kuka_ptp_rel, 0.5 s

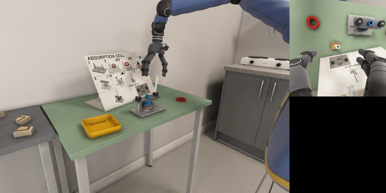R joints 126 31 -124 99 -64 35 79, 780 -149 161, -7 16 -98, 20 97 14, 125, tips 0 -76 177, 15 73 179, -15 72 178. Torso joints 546. Base. Camera 169 646 359, 62 -71 -33, -75 -66 1

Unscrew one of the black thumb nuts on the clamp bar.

PTP_REL {A1 0.46, A2 -1.31, A3 6.81, A4 8.25, A5 -2.28, A6 -5.98, A7 31.41}
GRIP(93.2)
SET_thumb({thumb_x 0.0, thumb_y 10.7, thumb_z 0.3})
SET_index({index_x 0.0, index_y -16.1, index_z 0.1})
SET_middle({middle_x 0.0, middle_y -16.4, middle_z 0.1})
SET_torso({t1 0.8})
